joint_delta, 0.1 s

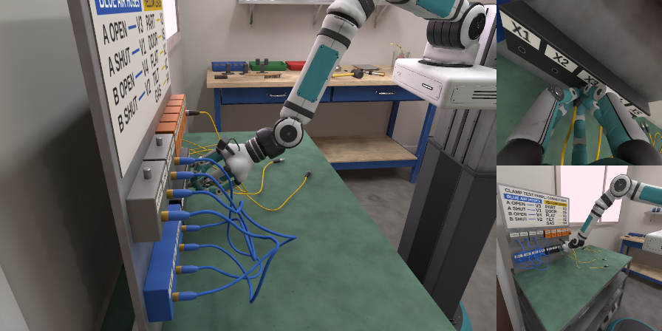R joints -30 65 86 36 -35 89, 766 307 126, 86 10 -50, -4 -96 -27, 7, tips 0 -12 146, 11 -4 146, 6 8 146, -7 11 147, -14 -4 147. Torso joints 850. Base. Camera 638 1000 520, 0 -90 -45, -100 -1 1

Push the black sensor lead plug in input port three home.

R504512477506513489519t500526481i467510471m480472470r522469468l536511470 B500500500
